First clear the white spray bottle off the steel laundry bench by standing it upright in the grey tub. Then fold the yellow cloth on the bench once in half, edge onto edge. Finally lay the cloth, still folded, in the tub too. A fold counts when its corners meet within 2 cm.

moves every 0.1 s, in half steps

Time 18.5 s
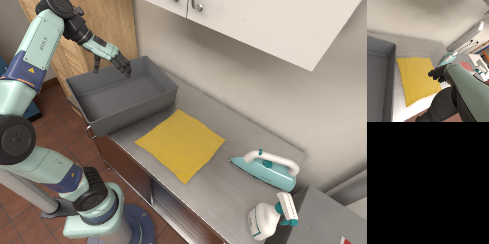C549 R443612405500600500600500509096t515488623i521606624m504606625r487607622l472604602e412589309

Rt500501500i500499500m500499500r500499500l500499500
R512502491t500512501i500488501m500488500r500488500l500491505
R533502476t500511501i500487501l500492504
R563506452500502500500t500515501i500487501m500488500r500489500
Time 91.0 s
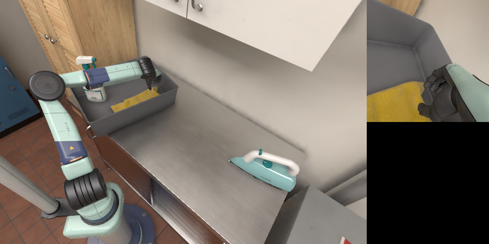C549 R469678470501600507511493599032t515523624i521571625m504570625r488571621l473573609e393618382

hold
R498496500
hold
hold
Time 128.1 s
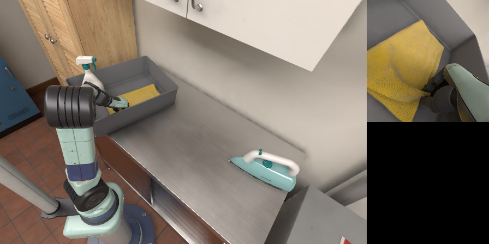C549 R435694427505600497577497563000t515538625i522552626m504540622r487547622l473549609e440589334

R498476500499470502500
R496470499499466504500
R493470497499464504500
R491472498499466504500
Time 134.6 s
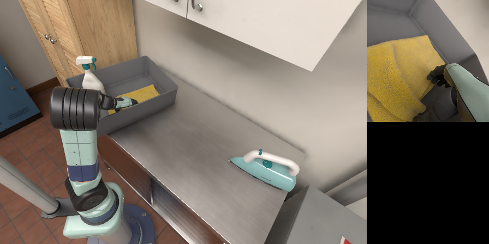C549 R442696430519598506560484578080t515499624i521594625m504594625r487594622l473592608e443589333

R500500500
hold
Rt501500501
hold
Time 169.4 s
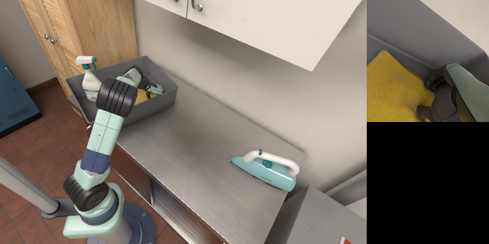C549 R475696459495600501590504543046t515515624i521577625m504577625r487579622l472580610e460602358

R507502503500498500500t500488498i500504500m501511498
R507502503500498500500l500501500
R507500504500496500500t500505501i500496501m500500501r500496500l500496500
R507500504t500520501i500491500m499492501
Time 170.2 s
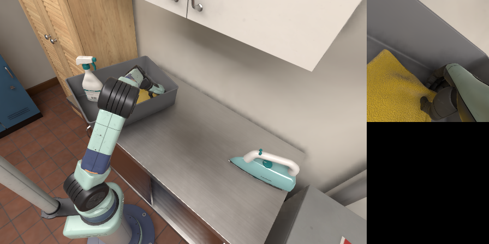C549 R477697460496600501589503545017t517537620i521565623m504574624r488576621l473577609e461602358

R507500504t499495503i500498501r500490500l500490500
R507500504500498498500t499493503i500500501m500497501r500492500l500492500
R507500504500498498500t499494502i500500501m500498501r500494500l500494500
Rt499495502m500498501r500496500
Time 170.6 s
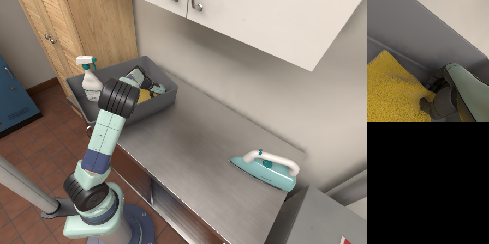C549 R478697461496600501588503546018t516533622i521564624m504569624r488565621l473567609e462602358

R505502503500498500500t499495501r500497500l500497500
R502502501r500498500l500498500
Rm500499500r500498500l500498500
hold
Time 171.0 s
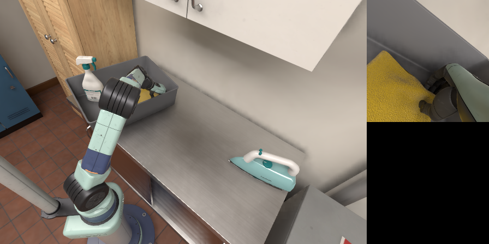C549 R479697461496600501588503547021t515528623i521564625m504567625r488561621l473563609e462603358

Rt500498501
hold
Ri500508501m500508501r500507500l501510500
Ri500510501r501508501l500511501
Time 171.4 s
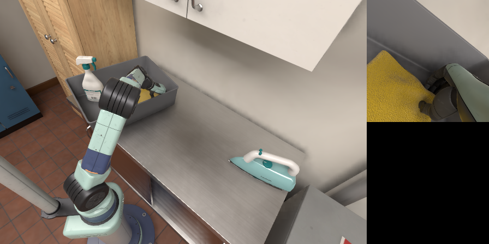C549 R479697461496600501588503547025t515528624i521567625m504570625r488564621l473567610e462603358

Ri500510501m500508500r501508501l501511500
Ri500510500m500508500r500509501l501509500
Ri500510500m500509500r500508500l501507500
Ri500509500m500509500r500508500
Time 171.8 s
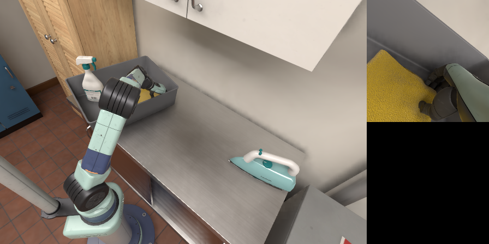C549 R479697461496600501588503547035t515528624i521578626m504578625r488573623l474578610e462603358

Ri500507500m500507500r500508500l499505500
Rr499509499l499505500
Rr499508499
Rl499505499
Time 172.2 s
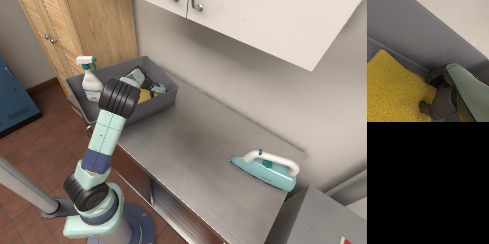C549 R479697461496600501588503547042t515528624i521585626m504585625r487584622l473585610e462603358

hold
hold
R502502500507500504500
R501502498514500507500
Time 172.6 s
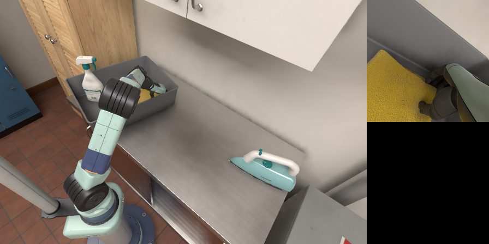C549 R479697461496600502588503547042t515527624i521585626m504585625r487586621l473588609e462602358

R501502496519500510500
R501502496517500510500
R500502498512500507500
R500502498
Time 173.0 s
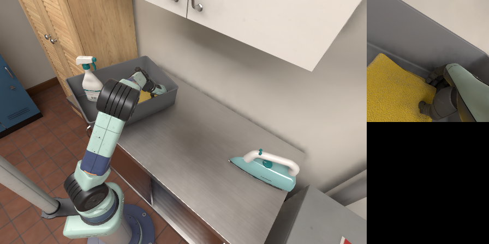C549 R479697461491599510588503548042t515527624i521585626m504585625r487586621l473588609e462601355

hold
hold
hold
Ri500490500
hold
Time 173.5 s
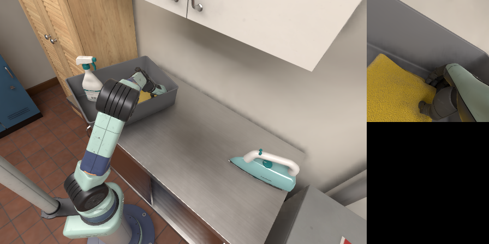C549 R479696461491599511588503548040t515527624i521580626m504585625r487586621l473588609e462601354

hold
hold
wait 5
Rm500512500r500508500
hold
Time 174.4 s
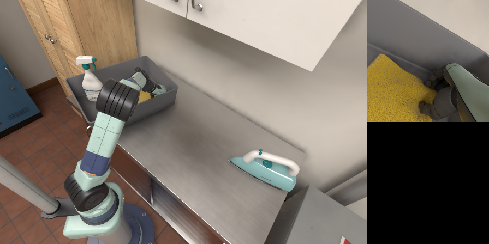C549 R479696461491599511588503548038t515527624i521575626m504587625r487587622l473588609e462601354

hold
hold
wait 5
Ri500510500
hold
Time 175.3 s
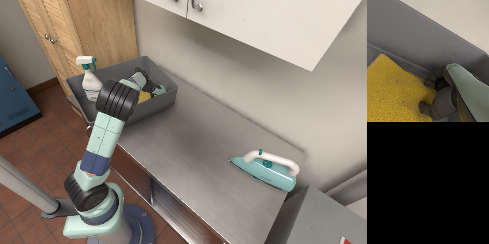C549 R479696461491599511588503548045t515527624i521580626m504596625r487593621l473588609e462601354

hold
hold
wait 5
Ri500489500
Ri501490500
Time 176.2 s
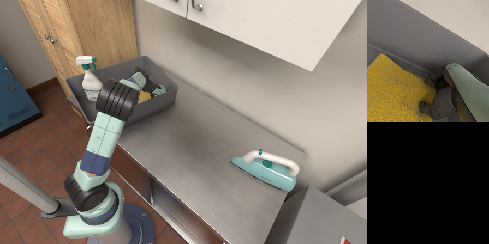C549 R479696461491599511588503548047t515527624i521583626m504596625r487593621l473588609e462601354

Ri501490500
Ri500491499
Ri499492499
hold
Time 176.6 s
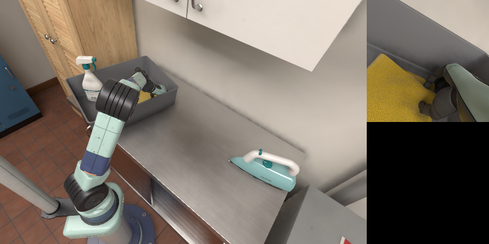C549 R479696461491599511588503548040t515527624i521570625m504596625r487593621l473588609e462601354

Ri500497500
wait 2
Ri501494500
Ri501488496
Ri500488496
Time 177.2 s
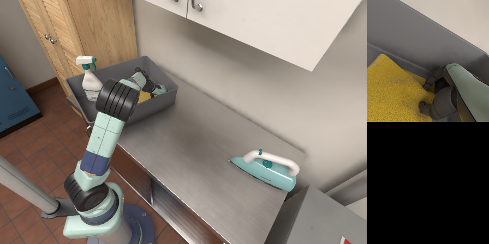C549 R479696461491599511588503548036t515527624i522562625m504596625r487593621l473588609e462601354

Ri499488496
Ri499489495
Ri499489494
Ri499489494
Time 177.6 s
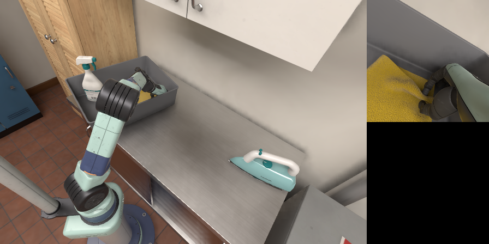C549 R479696461491599511588503548029t515527624i521547618m504596625r487593621l473588609e462601354

Ri499491494
Ri499492494
hold
Ri500496496
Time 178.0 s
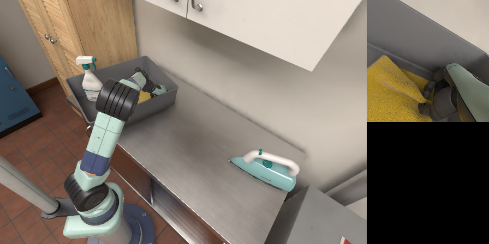C549 R479696461491599511588503548027t515525624i520540613m504596625r487593621l473588609e462601354

Ri500496496
Ri500496496
Ri500496496
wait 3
R503496503
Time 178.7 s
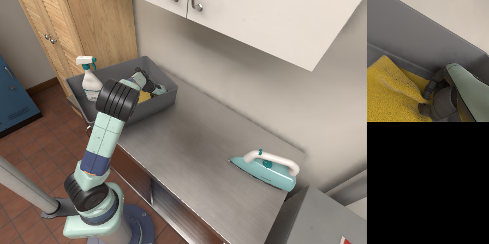C549 R479696461491599511588503548027t515525624i520538610m504596625r487593621l473588609e462601354

R505492505
hold
hold
hold
R500498500
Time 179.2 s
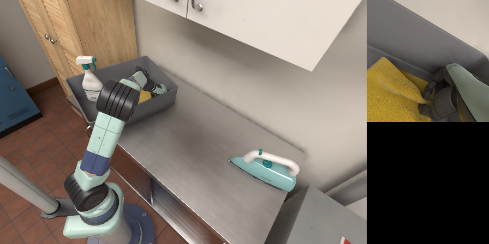C549 R480695461491599511588503548027t515525624i520538610m504597625r487593621l473588609e462601354

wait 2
Rm500488500r500488500l498497501
hold
Rm500489500r500488500
Rm500490500r500491500
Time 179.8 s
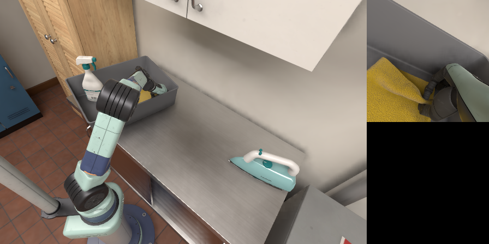C549 R480695461491599511588503548022t515525624i520537610m504587625r487583622l471585610e462601354

Rm500492500
hold
hold
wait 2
R502500501
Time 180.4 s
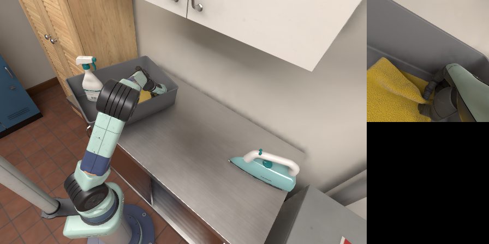C549 R480695461491599511588503548018t515524625i520537610m504578625r487576622l471585610e462601354

R507500504
R510500508
R512500509
R512500509
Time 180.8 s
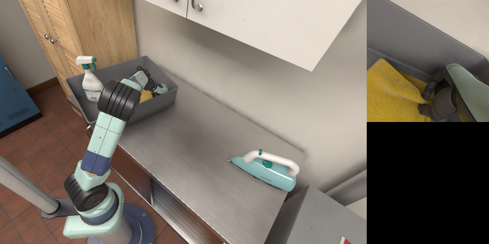C549 R481695462491599511588503548018t515524625i520537610m504578625r487576622l471585610e463601355

R512500509
R512500507
hold
hold
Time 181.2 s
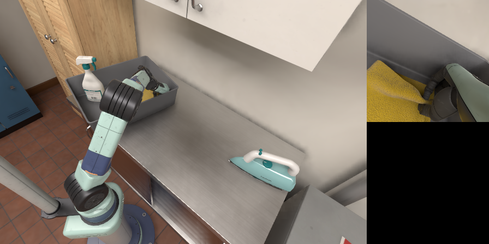C549 R483695464490599511588503548018t515524625i520537610m504578625r487576622l471585610e464602355

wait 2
R502500501
R505500505
R508500506
hold
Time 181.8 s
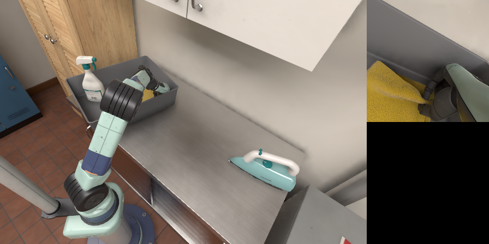C549 R483695464491599511588503548017t515524625i520537610m504576625r487576622l471585610e464602356

Rm500503501
R500500500m500505501
Rm500507501
Rm500507500
Rm500506499
Rm500503498
Rm500501498
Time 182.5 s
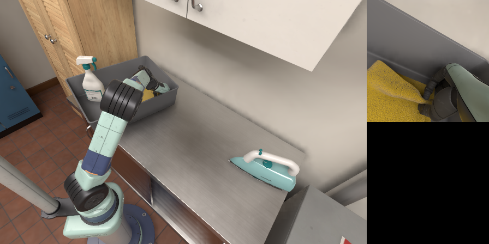C549 R483695464491599511588503548018t515524625i520537610m504579624r487576622l471585610e464602356

Rm500499498
Ri500502503m499499499
Ri500510507m499499501
Rm499499502
R502500500i500510506m500498502
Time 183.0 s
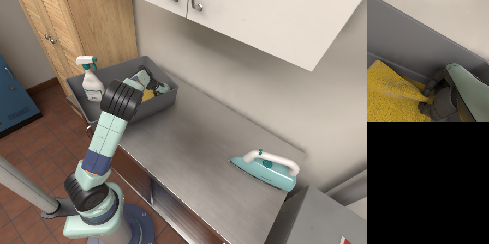C549 R483695464491599511588503548020t515526624i520546616m503577625r487576622l471585610e464602356

Ri500511505m501499502
Ri500511505m501501501
Ri500511505m501502500
Ri500512504
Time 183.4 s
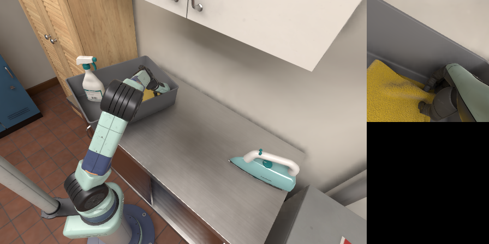C549 R483695464491599511588503548026t515526624i520559622m504577626r487576622l471585610e464602356

Ri501512503m500501499
Ri501511502
Ri501511502
Ri500509501
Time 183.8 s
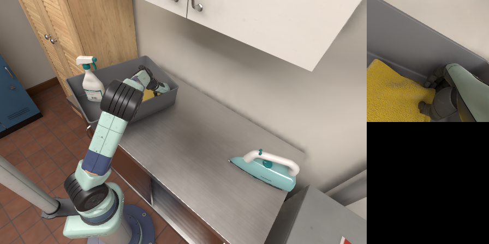C549 R483695464491599511588503548033t515526624i521572625m504577625r487576622l471585610e464602356

Rm499501500
hold
hold
R500484500m500501500
R500470500
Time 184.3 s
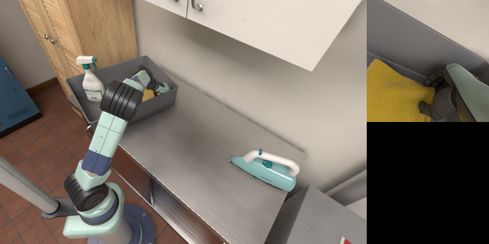C549 R483695464491599511588503548036t515526624i521578625m503578625r487576622l471585610e464602356

R502456500m501501500
R502450500m501500500
R502448500500498500500
R500462500m500499500
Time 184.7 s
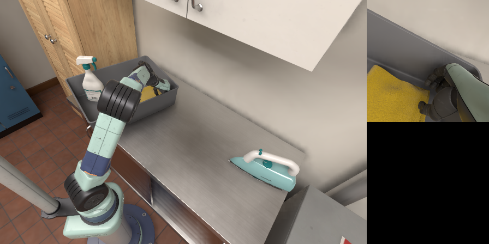C549 R483688464491599511588503548036t515526624i521578625m504579625r487576622l471585610e463601353

R500476500
hold
hold
R500500500
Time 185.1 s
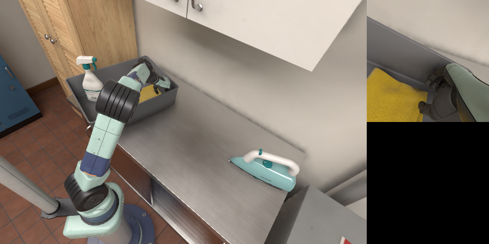C549 R483685464490599511587503548036t515526624i521578625m504578625r487576622l471585610e462600352

R500500500t500492500i500498500m500498500r500501500l501495499
R497484497t500479500i500510500m500510500r500512500l502505499
R494462491498498500500t500479500i500512500m500512500r500514500l502505499
R488434484496496501500
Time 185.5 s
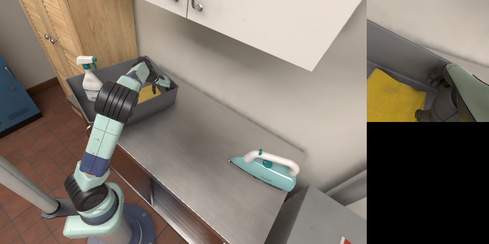C549 R483683464490599511587503549059t515510625i521585626m504585625r487585622l472588609e462600351

R484414477492496502500l500503499
R474404467492494502500l500502500
R465404455490494502500l500501500
R448416436490492502500l500501500
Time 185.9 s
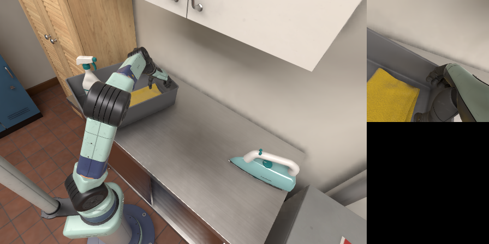C549 R479668458489599507586506551070t515504624i521589625m504589625r487590622l473590609e458596345

R434432421490492502500
R421448408490492502500
R413462401488494503500
R410472398488494503500
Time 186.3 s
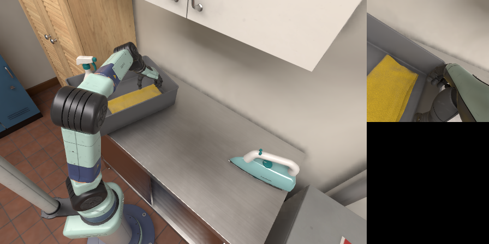C549 R467659444488599501584509554070t515504624i521589625m504589625r487590622l473591609e446590333

R406478399488494503500
R404484399488492503500
R401490402490492502500
R403494404490494502500
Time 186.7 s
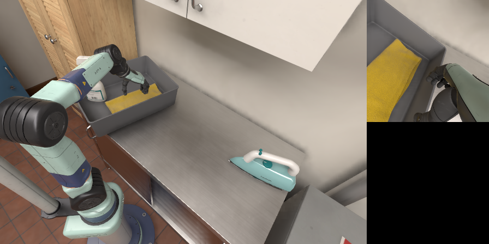C549 R452657428487599495581513557070t515504624i521589625m504589625r487590622l473591609e426587320

R407496409490494502500
R420496420490494502500e387522438
R434496437
R457498459
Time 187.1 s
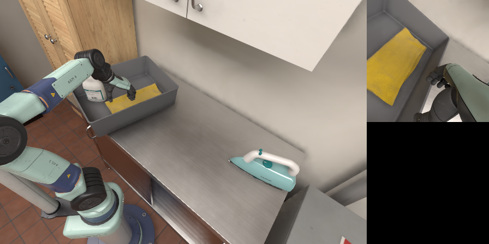C549 R440656415487599491580516558070t515504624i521589625m504589625r487590622l473591609e407590309

R476498477
hold
R497500497499500502500
hold
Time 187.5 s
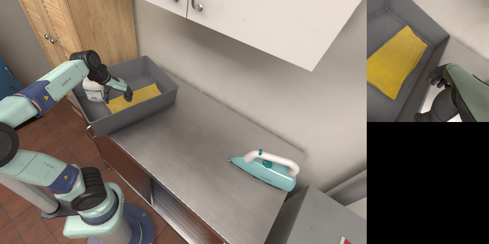C549 R438656413486599490579517558070t515504624i521589625m504589625r487590622l473591609e403591307

hold
hold
hold
hold
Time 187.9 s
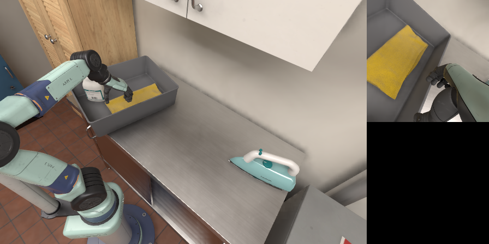C549 R438656413486598490579518558070t515504624i521589625m504589625r487590622l473591609e403591307

hold
hold
hold
hold
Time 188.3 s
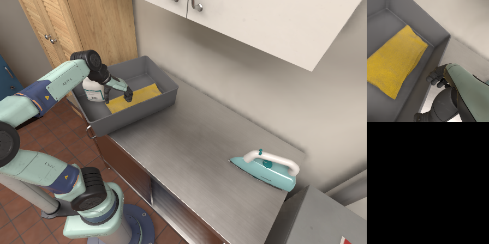C549 R438656413486598490579518558070t515504624i521589625m504589625r487590622l473591609e403591307

done
